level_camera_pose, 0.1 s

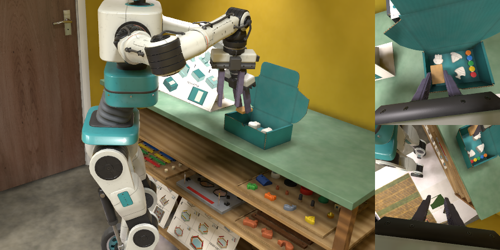R 145 461 1250, -1 100 9, 100 0 10, 43. L 251 617 1614, 23 94 26, 61 7 -79, 39. Base. Camera 722, 2 40 92, 100 -4 0
R536615563499600509600500510043 L563654654523594526561507421039 B500500500

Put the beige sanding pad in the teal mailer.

L563658653523594526561507421029
